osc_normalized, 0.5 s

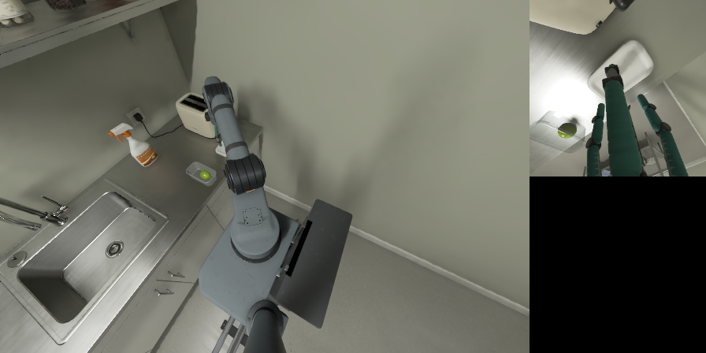R 532 -443 83, 0 0 -100, 2 -100 0, 87. Base. Camera -27 109 847, 25 -47 -84, -88 -47 0

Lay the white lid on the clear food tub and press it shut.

[0.030, 0.060, -0.136, -0.001, 0.004, 0.018, -1.00, 0.000, 0.000, 0.000]
